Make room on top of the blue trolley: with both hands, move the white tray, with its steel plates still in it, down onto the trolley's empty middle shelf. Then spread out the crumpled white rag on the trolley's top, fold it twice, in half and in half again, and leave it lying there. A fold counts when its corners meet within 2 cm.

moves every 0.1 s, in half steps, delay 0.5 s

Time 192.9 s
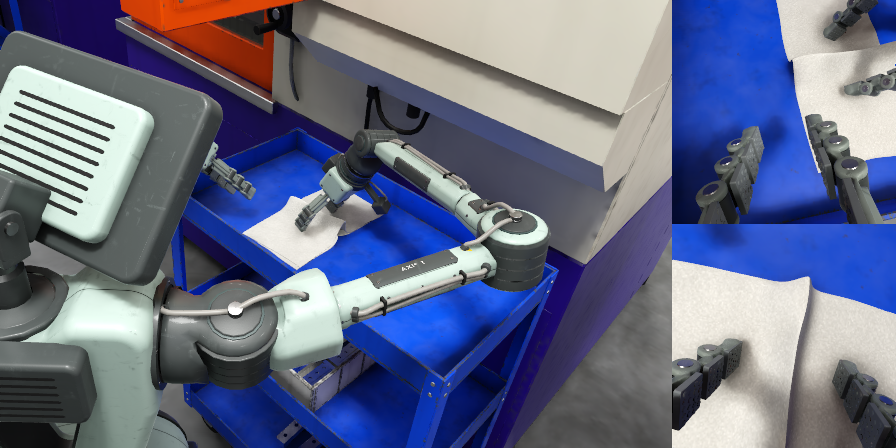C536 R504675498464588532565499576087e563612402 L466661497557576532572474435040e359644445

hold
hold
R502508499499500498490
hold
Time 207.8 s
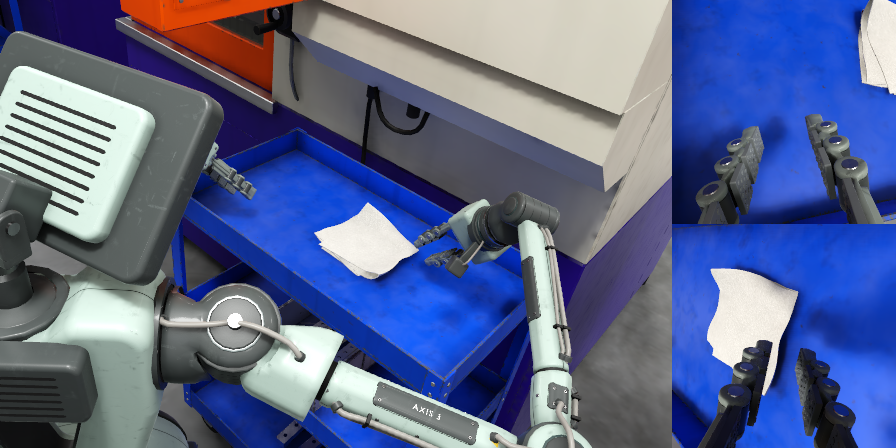C536 R554659459465575557560564452024e566638343 L466661497557576532572474435040e359645445

R440506515472502485540
R442506514472502485540
R444506513472502485533
R447508514473502487500
R450510512476502488500
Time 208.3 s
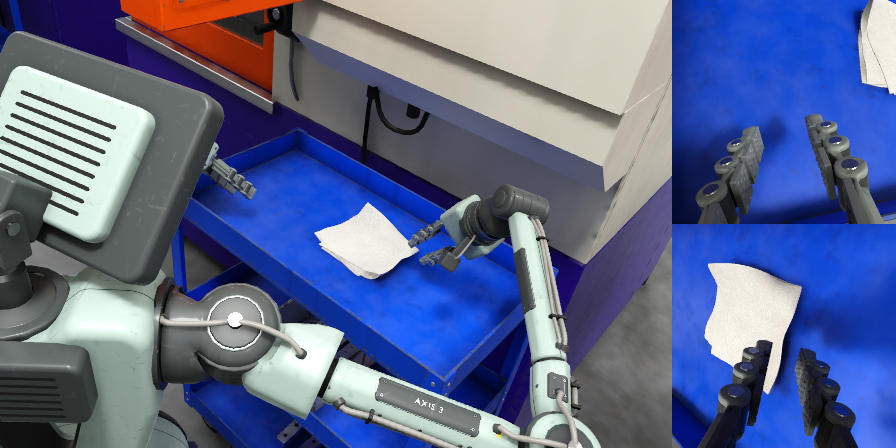C536 R550660460468579552562559448024e567635346 L466661497556576532572474435040e359644445

R454510511478502489500
R458512511479502490500
R463514510481502494500
R465516507482502496500
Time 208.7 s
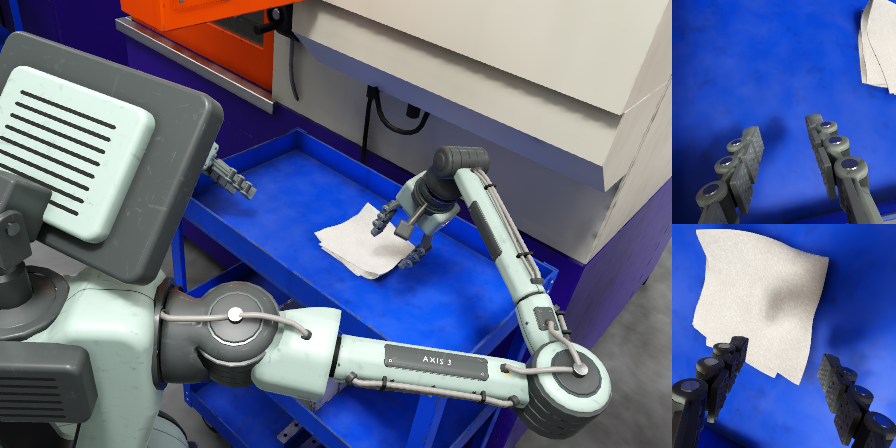C536 R537661463479592533567538436071e571625363 L466661497556576532572474435040e359644445

R469518505484502495500e485476553
R472518508486502494500
R472516508487502496500
R470520507487502496500
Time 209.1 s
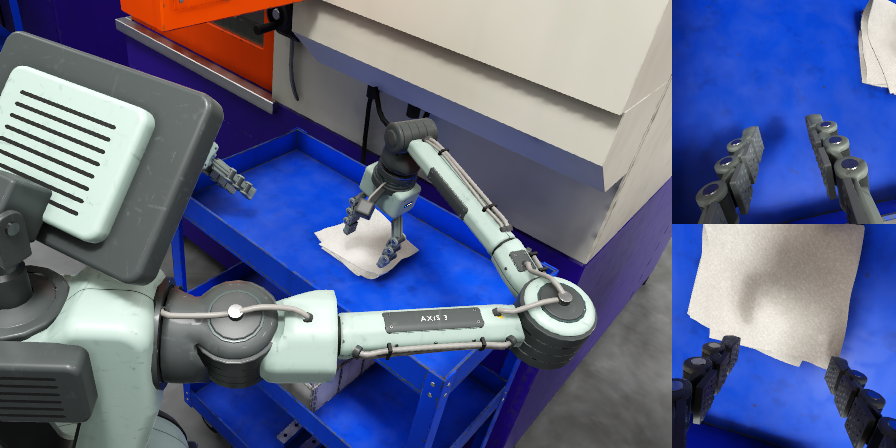C536 R526663466488598516568520430076e570618380 L466661497556576532572474435040e359644445

R478514505489502497500
R490506503
hold
hold
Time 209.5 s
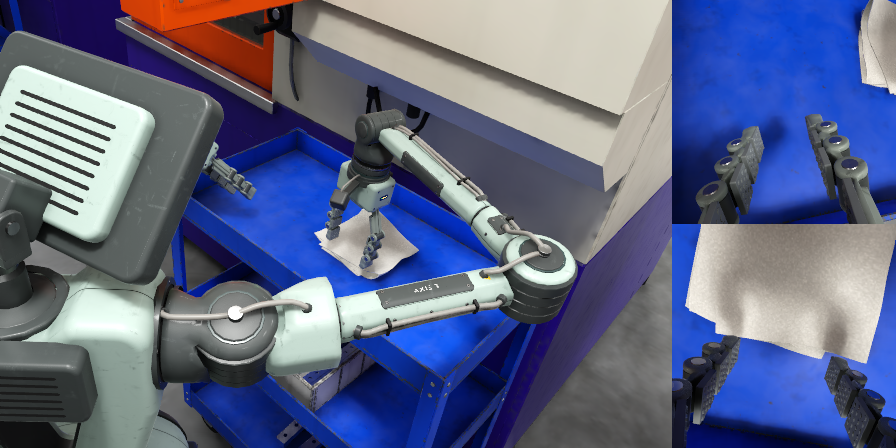C536 R518668468493600502567506426076e566612395 L466661497556576532572474435040e359644445

R502504499500500500497
R503510501500498500500
R505512502
R505510502
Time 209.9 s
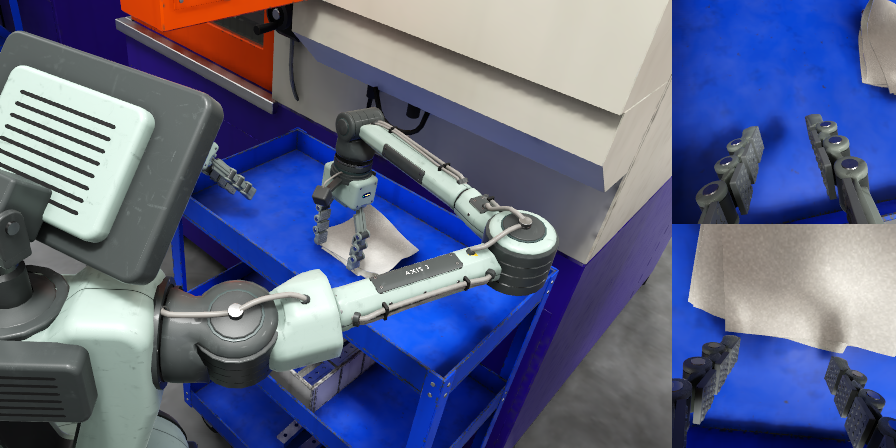C536 R514670468495600495567500425076e564611400 L466661497556576532572474435040e359644445

R503510501
R500510500500498500500
R500508500
R500508500
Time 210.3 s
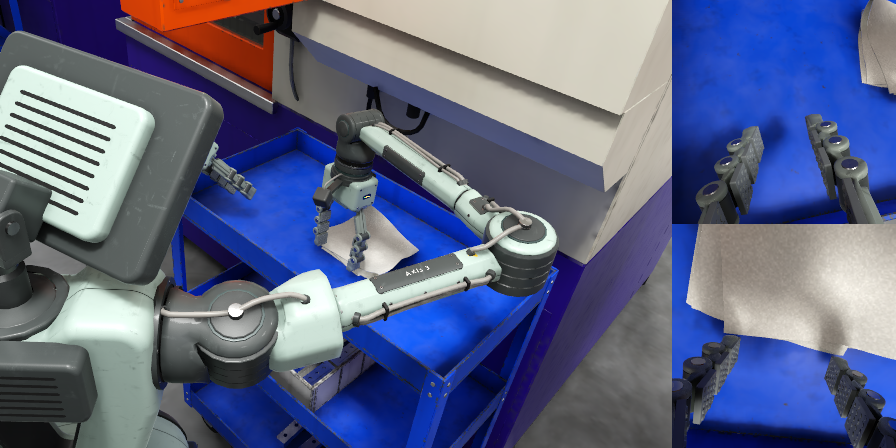C536 R515671469495600495567500426076e564612400 L466661497557576532572474435040e359644445

R500510500
R500512500
hold
hold
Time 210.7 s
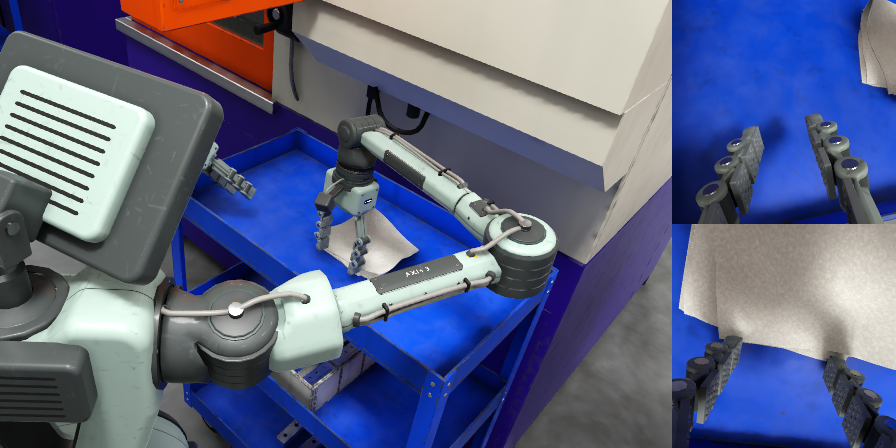C536 R515674469495600495568500426073e564612400 L466661497556576532572474435040e359644445

R501502502500500500500
hold
hold
hold
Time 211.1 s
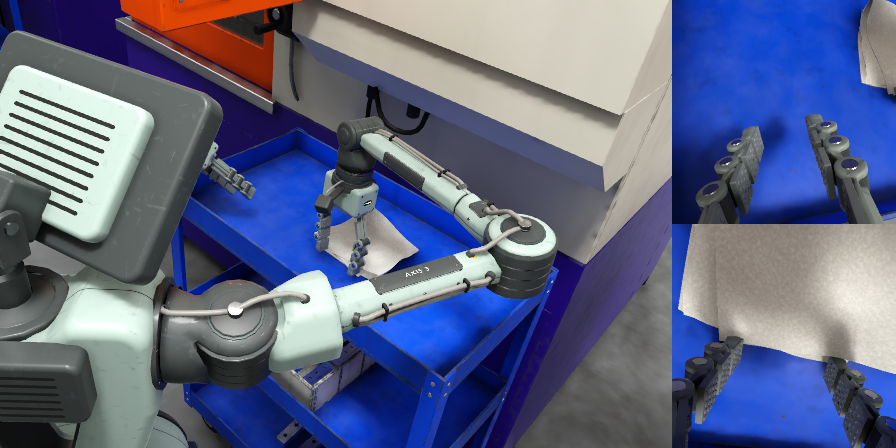C536 R515674469495600496568500427074e564612400 L466660497557576532572474435040e359644445

R500500500
hold
hold
hold
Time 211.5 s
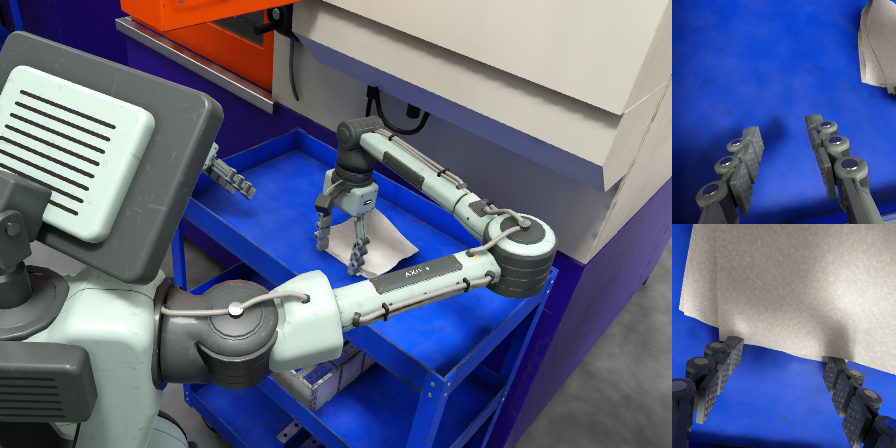C536 R515674469495600496568500427073e564612400 L466661497556576532572474435040e359645445

R500502500500500500508
R501506497
R500510496497500499516
R503512494
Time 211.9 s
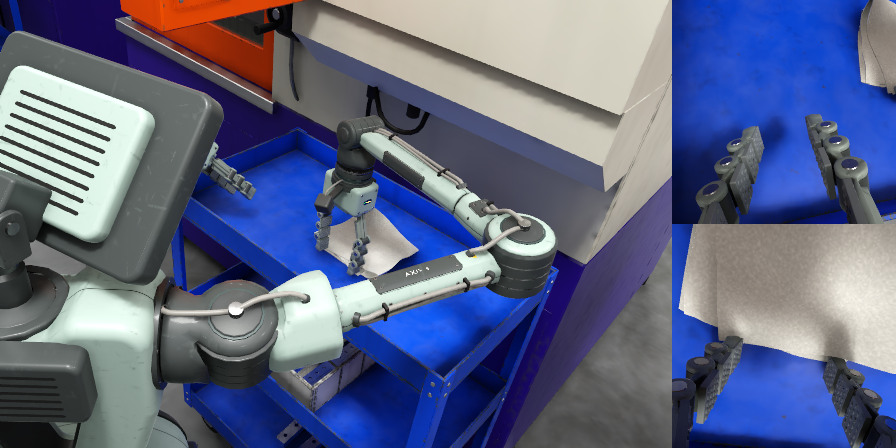C536 R515674469495600496568500427073e564612400 L466661497556576532572474435040e359644445

R505510493500500500515
R505508493
R506508495500500500507
R506508495
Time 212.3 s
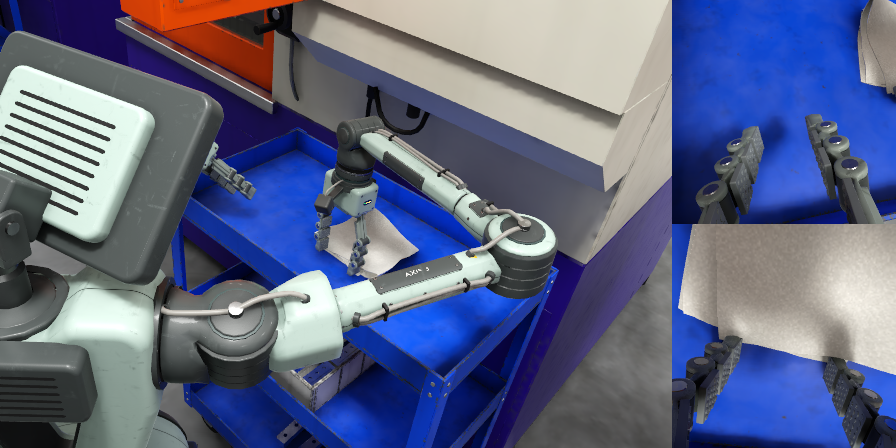C536 R515674469495600496568501427074e564612400 L466661497557576532572474435040e359644445

R505506493500500500506
R505508493
R504508495498500501506
R504506495
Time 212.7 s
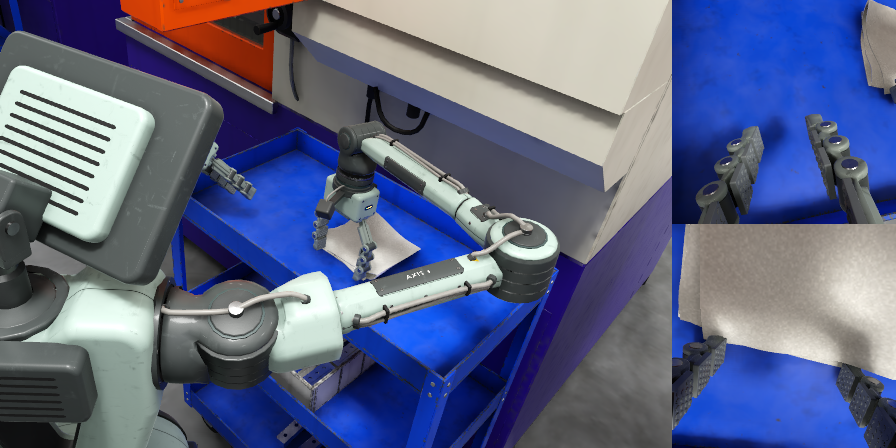C536 R516676468495600496568500427096e565613399 L466661497557576532572474435040e359644445

R504506495
R504506495
R504508495
R503508496499502498497
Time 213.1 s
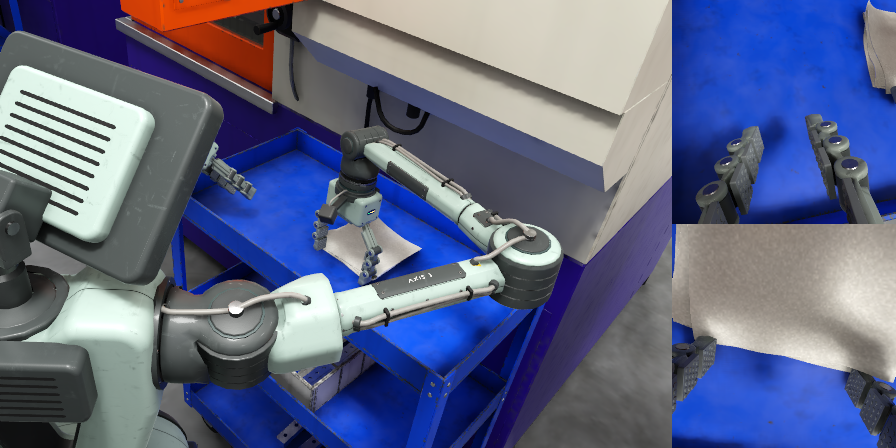C536 R517677466495600496568500427110e566614397 L466661497557576532572474435040e359644445

R501506497499502498508
hold
R502506499
hold
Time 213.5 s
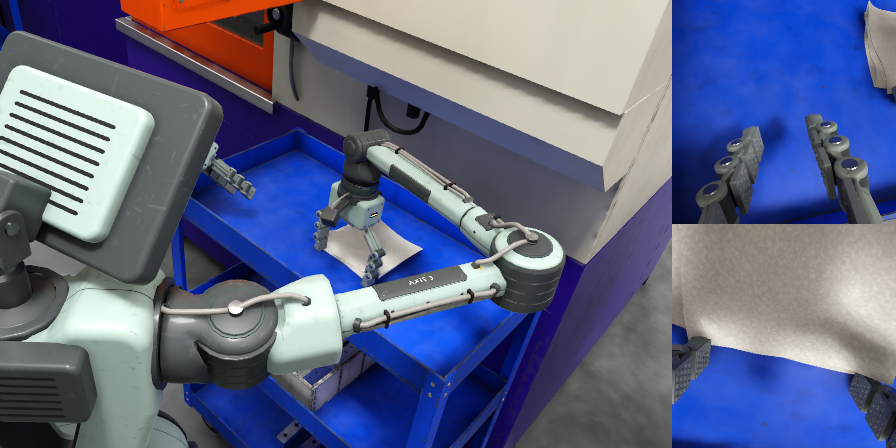C536 R518678465494600495568500427114e566614396 L466661497557576532572474435040e359644445

R502508499497500499490
R502506499497500499497
hold
hold
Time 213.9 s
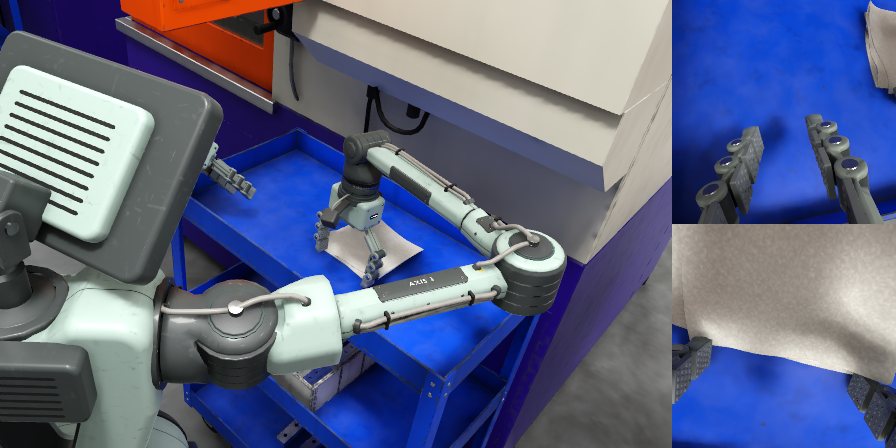C536 R518678465495600496568501426113e566615395 L466661497557576532572474435040e359644445

R501498497497500499496
R501492497497500499490
R500484500500500500490
R498478501500500500490
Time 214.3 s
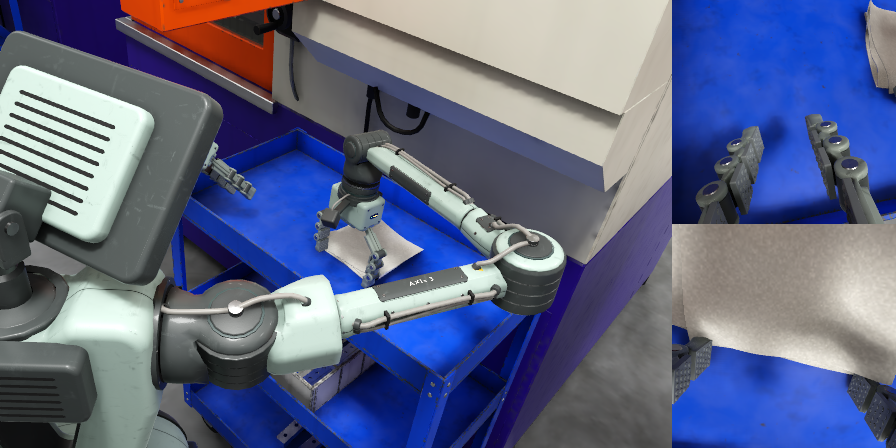C536 R518678465495600496568500427114e566615395 L466661497557576532572474435040e359644445

R498482501500500500470
R499486503500498500500
R500490500
hold
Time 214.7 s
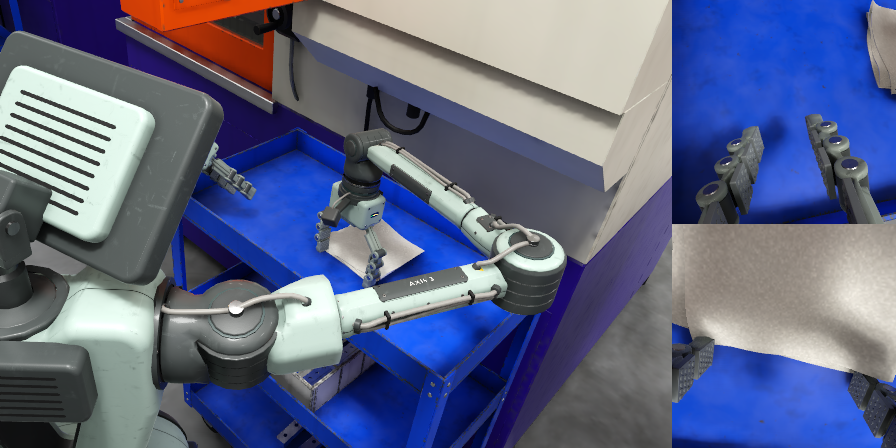C536 R519677465495600495568500427111e566614395 L466661497556576532572474435040e359645445

hold
R497504504500498500500
R495508507
R496512505500498500500
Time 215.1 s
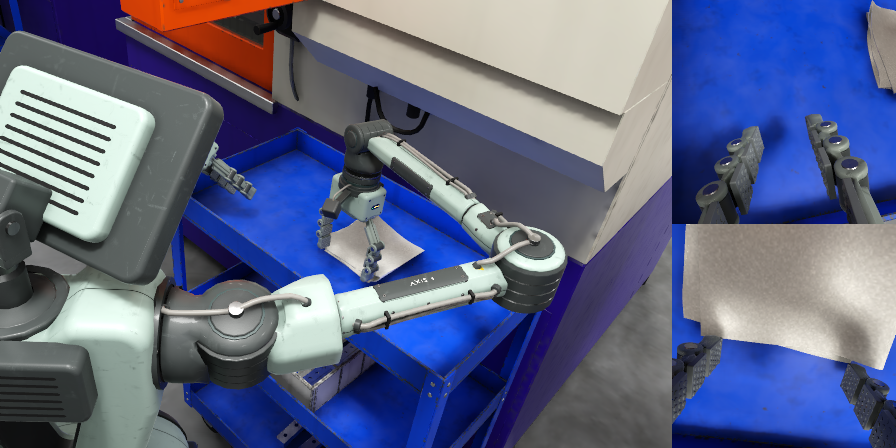C536 R518673465495600495568500427099e566614396 L466661497556576532572474435040e359644445

R498514501
R500512500
R500512500500500500509
R500514500
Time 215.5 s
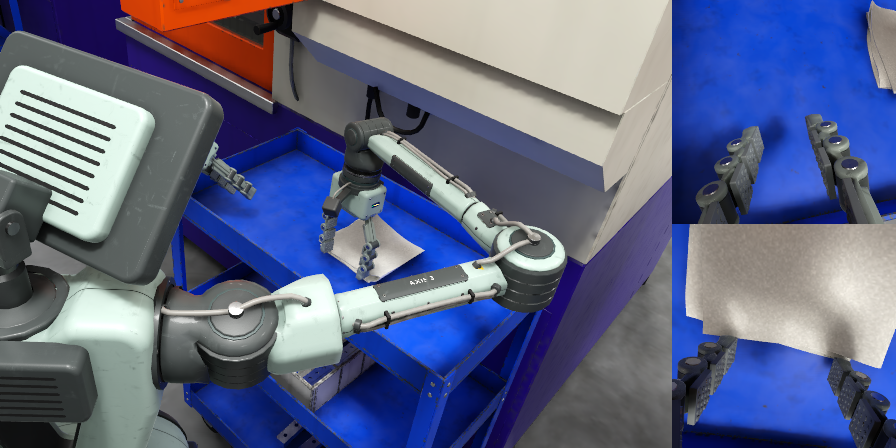C536 R518673465495600495569500428081e566614396 L466661497556576532572474435040e359644445

hold
hold
R502506499498500501507
R504508495
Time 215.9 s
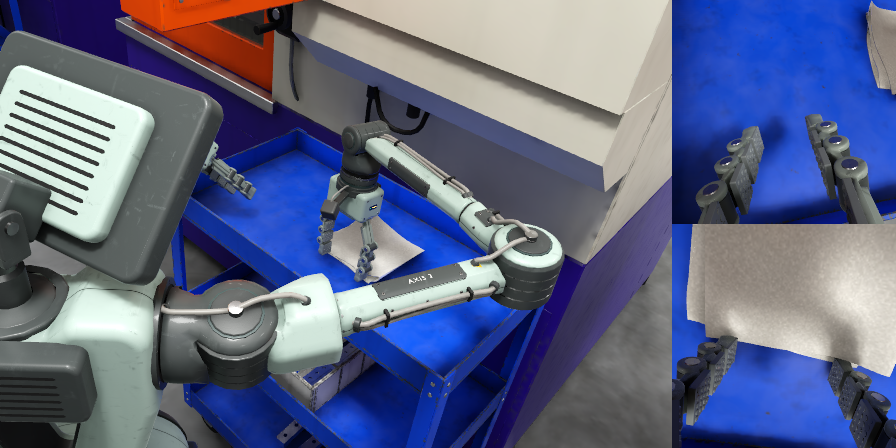C536 R517674466495600495570500428082e566614397 L466660497557576532572474435040e359644445

R506508495500500500506
R505508493
R505508493500500500506
R505508493
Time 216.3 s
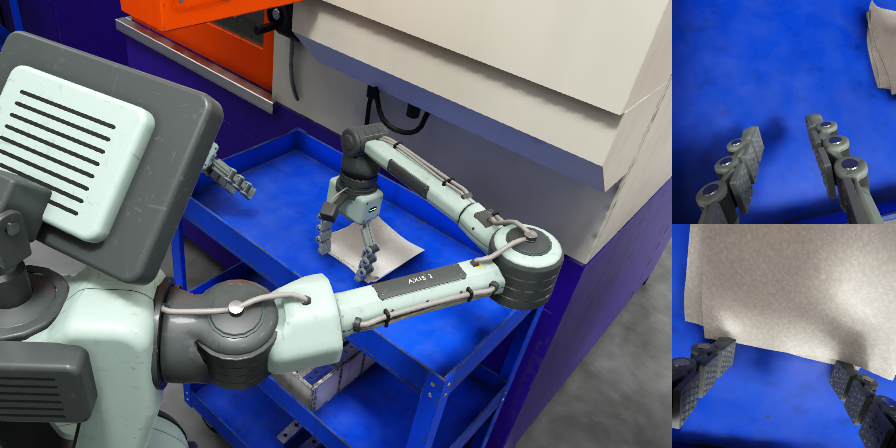C536 R517675466495600495570500428091e566614397 L466661497557576532572474435040e359645445

R504506495500500500504
R504508495
R504506495
R503506494
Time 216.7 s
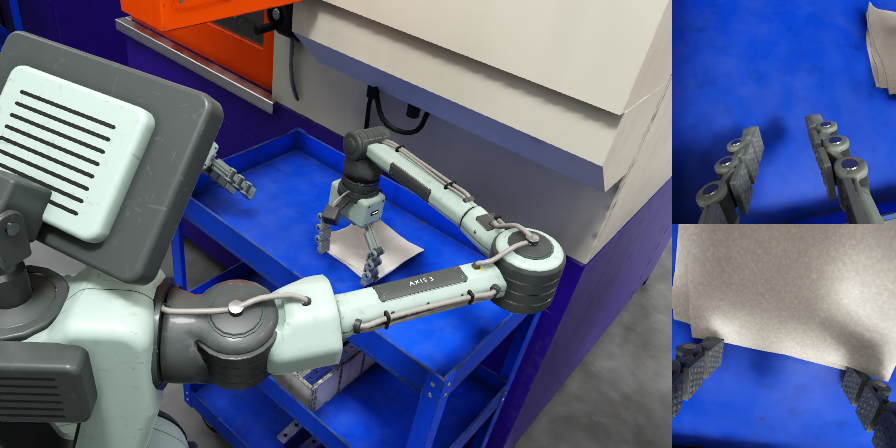C536 R518677465495600495570500428103e566615396 L466661497557576532572474435040e359644445

R504508495
hold
hold
hold
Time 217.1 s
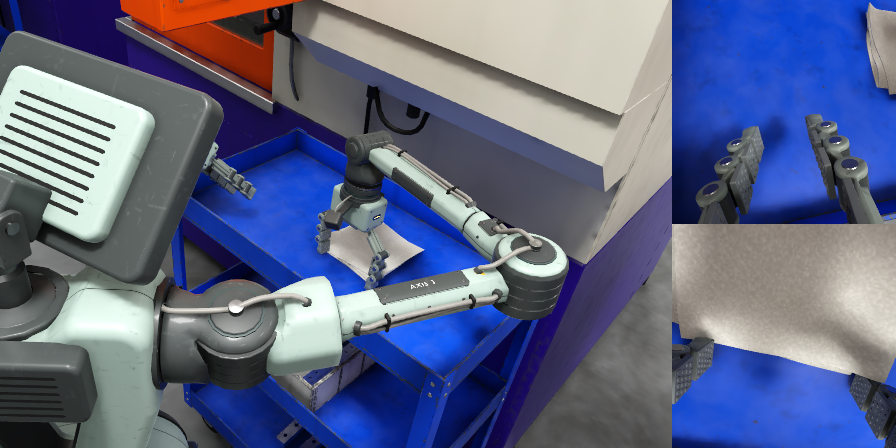C536 R519678464495600496570501428113e567615393 L466661497557576532572474435040e359644445

R501496497
R501484497499500498500
R499478498501500497500
R498476501503500496500
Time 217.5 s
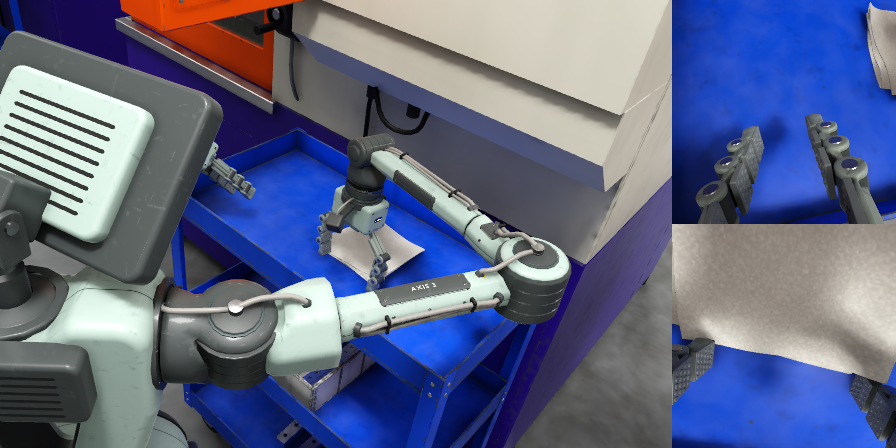C536 R520678463495600496570501428114e567616393 L466661497557576532572474435040e359644445

R500476500
R499476498501500497500
hold
R500496500
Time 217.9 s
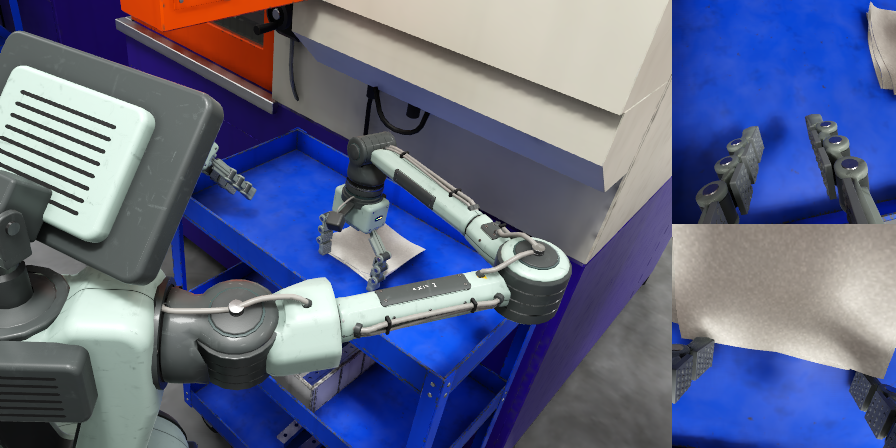C536 R520677463495600496570500428112e567616393 L466661497556576532572474435040e359645445

hold
hold
R508494503504500503473
R516486505505498504500
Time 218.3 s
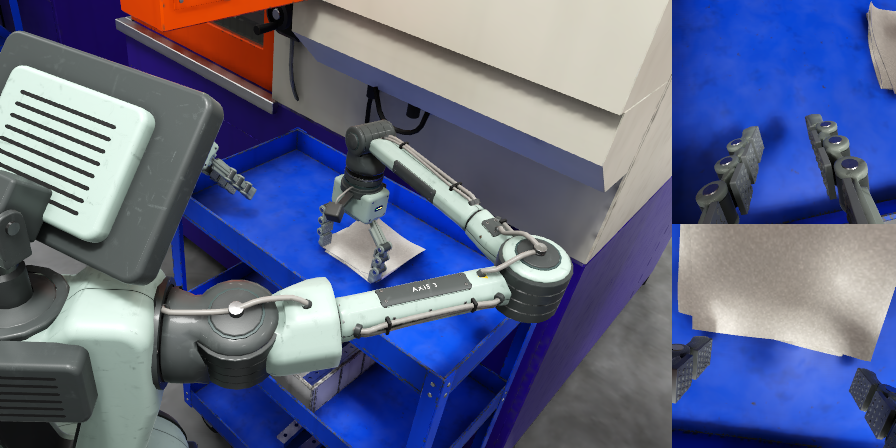C536 R520671463498600498570500428112e567615393 L466661497557576532572474435040e359644445

R521484505505498506500
R521484505505498506500
R521486505505498504500
R519490506504498503500
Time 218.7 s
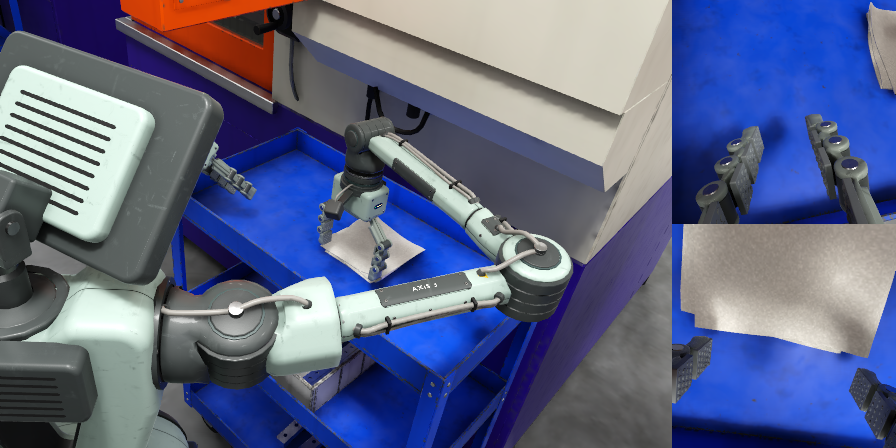C536 R520671463498600497570500428112e567615393 L466661497556576532572474435040e359644445

R515498508504498503500
R513504507
R511508508
R508512507
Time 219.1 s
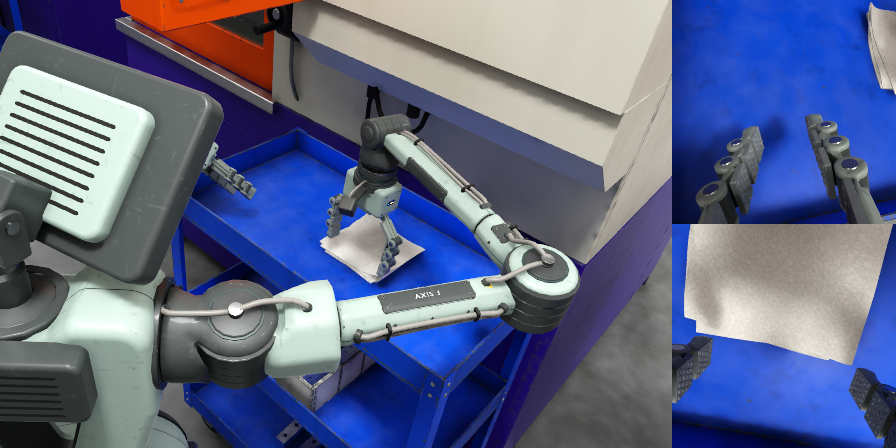C536 R524667464493600501570506429110e568616388 L466661497557576532572474435040e359644445

R508514503
R509516495
R510518493
R508518494
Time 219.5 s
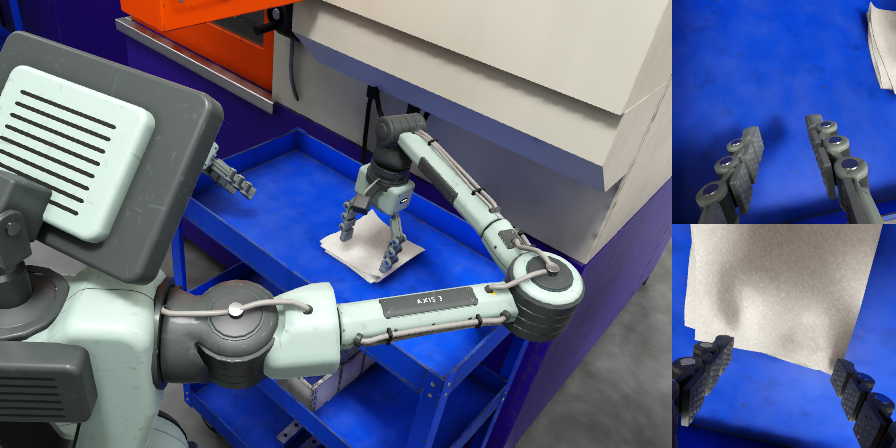C536 R528667465491600504571509430085e569616387 L466661497556576532572474435040e359644445

R504514495
R501512497
R502512499
R502510499
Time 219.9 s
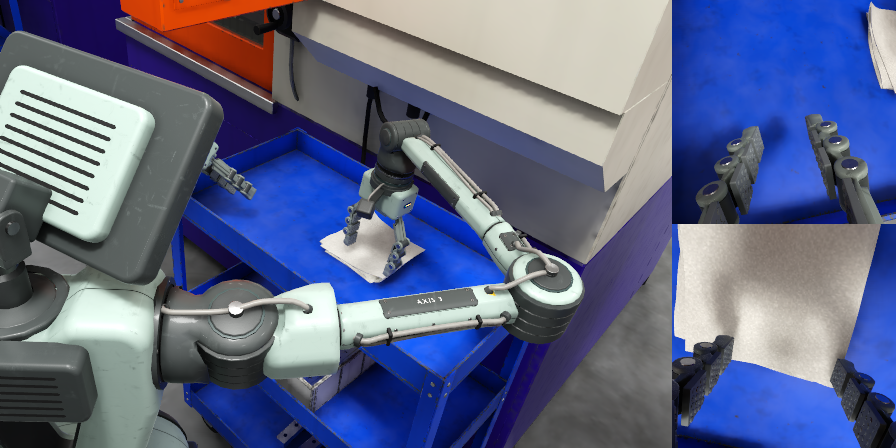C536 R529670466491600504571509430085e569617386 L466661497556576532572474435040e359644445

R500506500
R500502500
R499494498
R497482499
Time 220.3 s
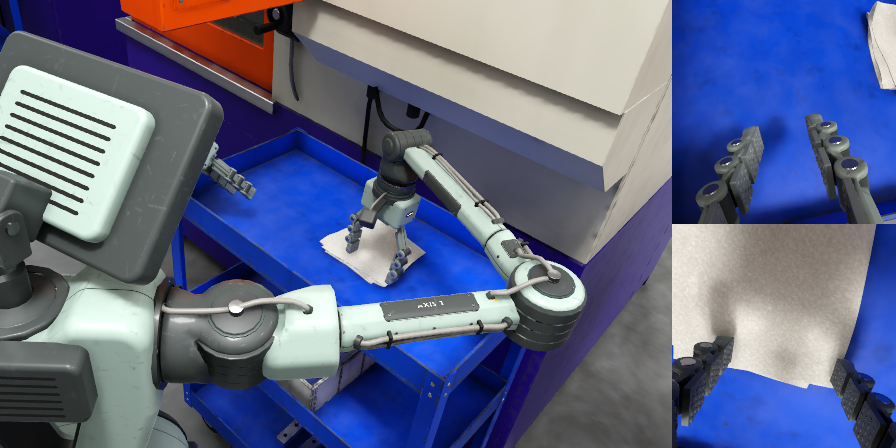C536 R530673465491600504571509430085e569618384 L466661497557576532572474435040e359644445

R494478501
R491480500
R482488500497500499500
R473494500494500497500
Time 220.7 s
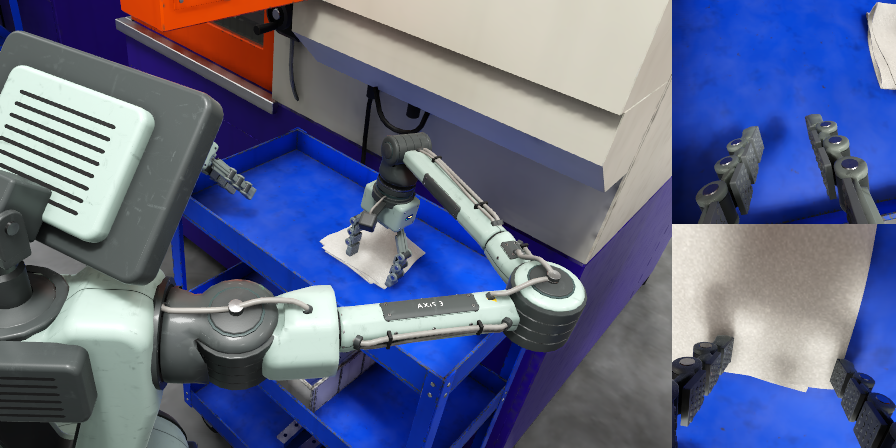C536 R531674464492600503571508430086e569618384 L466661497557576532572474435040e359644445

R469500501492502497500
R466502500492502497500e491484530
R466502500492500497500
R467500501495500498500
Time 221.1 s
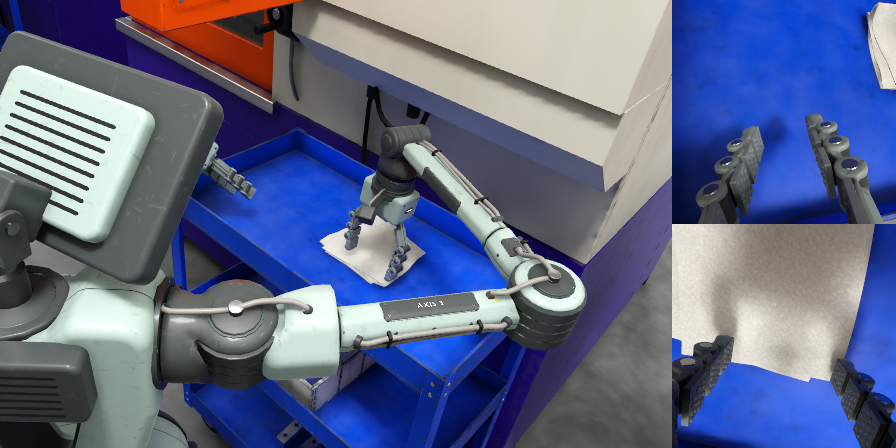C536 R529670464492600504571509430085e569617386 L466661497556576532572474435040e359644445

R479500499
hold
R500500500500500500500
hold
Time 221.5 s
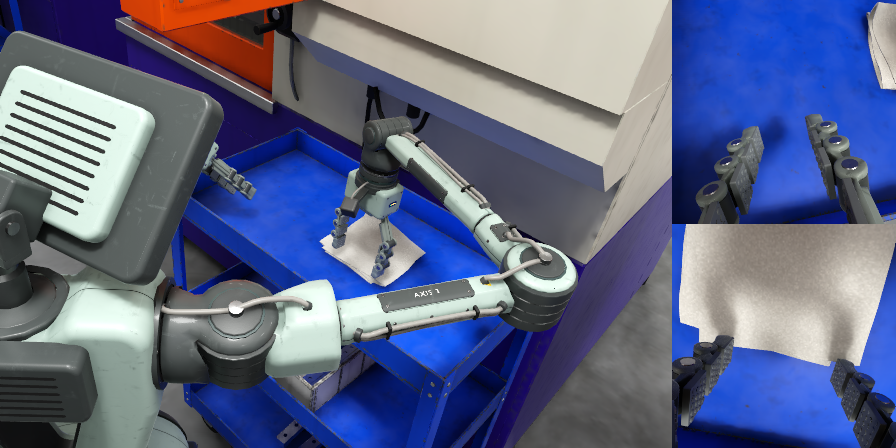C536 R523670464494600498571503429085e568615391 L466661497556576532572474435040e359645445

R501502502
R504512503500498500500
R505522502500496500500
R503522501
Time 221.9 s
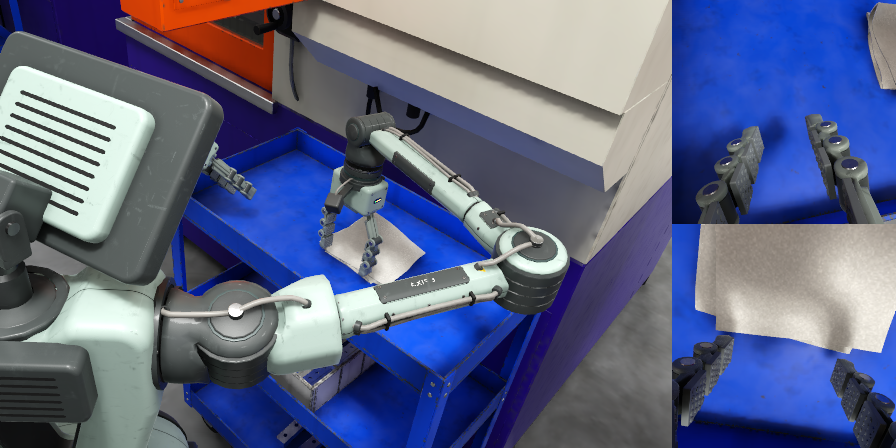C536 R518670464495600496571501429085e566613395 L466661497556576532572474435040e359645445

R501518502
R500514500
R500510500
R500510500
R500512500497500499506
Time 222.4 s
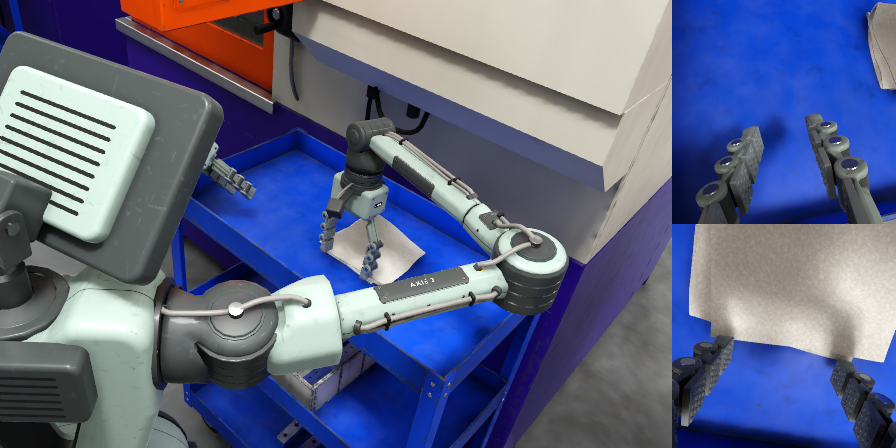C536 R519673465495600496572501431085e566614395 L466661497556576532572474435040e359645445

hold
hold
hold
R502506499500500500505
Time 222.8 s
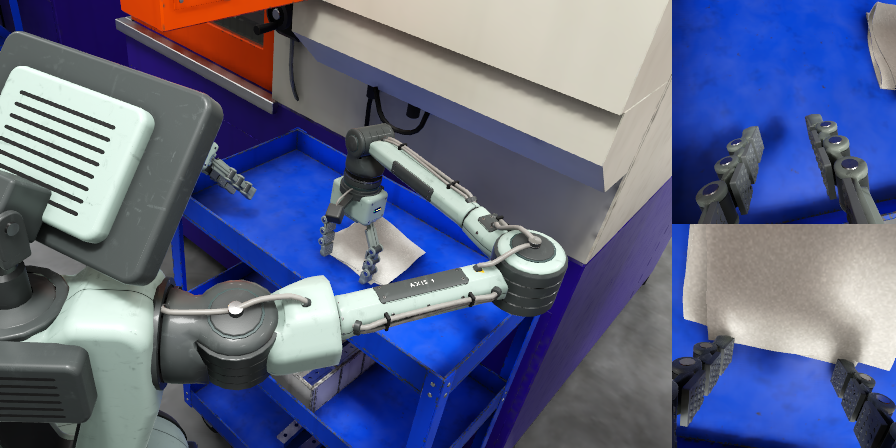C536 R519675465495600496572501431086e566615395 L466661497557576532572474435040e359645445

R504508495
R506508495500500500506
R506508495
R504508495500500500505
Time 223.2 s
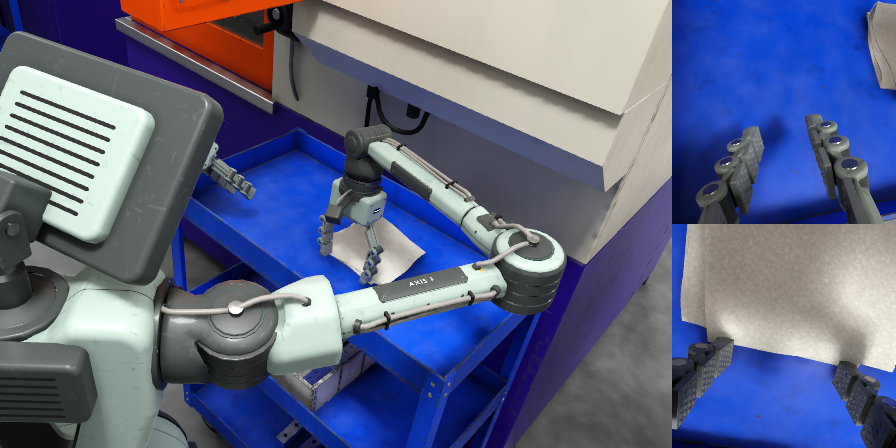C536 R519676465495600495572500431092e566615395 L466661497557576532572474435040e359645445

R503508494
R503506494498500501504
R504506495
R504506495500500500500
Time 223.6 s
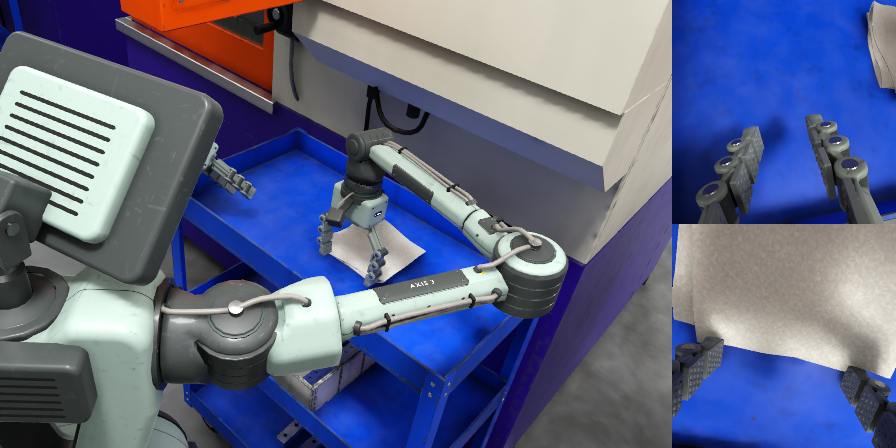C536 R520677464495600495572500431104e566615394 L466661497557576532572474435040e359645445

R504506495500500500497
R503508496
R501506497497500499508
R501506497
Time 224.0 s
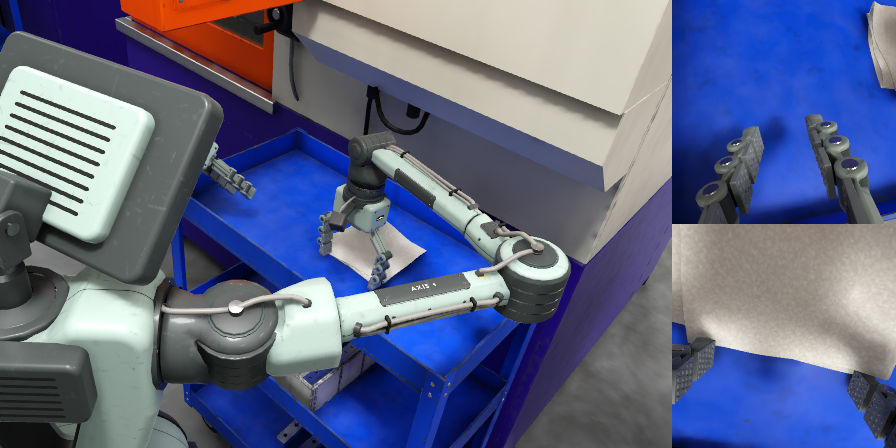C536 R521678463495600495572500431113e567616393 L466661497557576532572474435040e359645445

hold
hold
hold
hold
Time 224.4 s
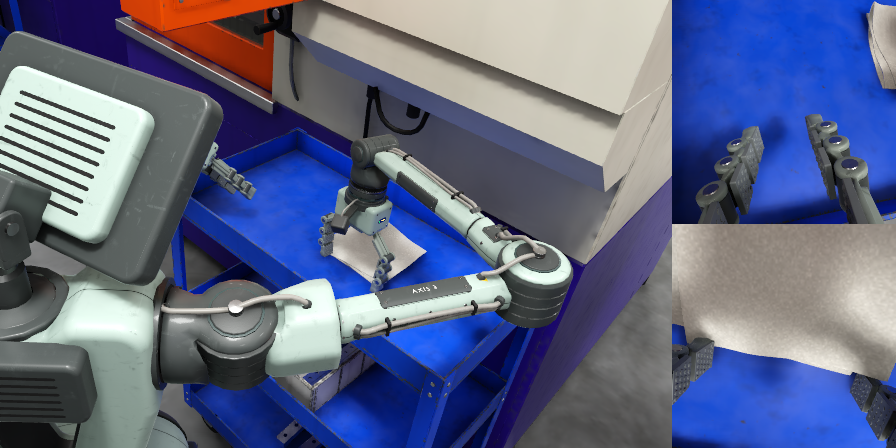C536 R521678463495600496572501431113e567616392 L466661497557576532572474435040e359645445

R502498499
R501488497
R503482496500498500500
R504480495500496500500
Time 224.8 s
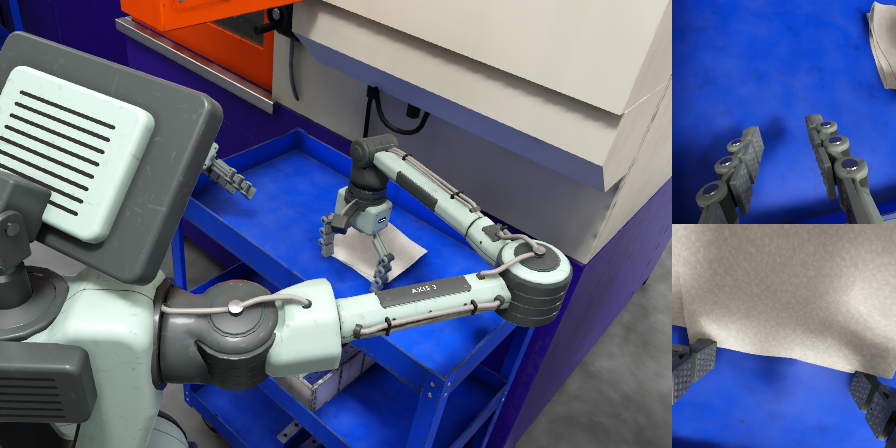C536 R521678463495600495572500431113e567616392 L466661497557576532572474435040e359645445

R511484492500492500500
R519488485500486500500
R529490478499480498500
R534492475499476498500
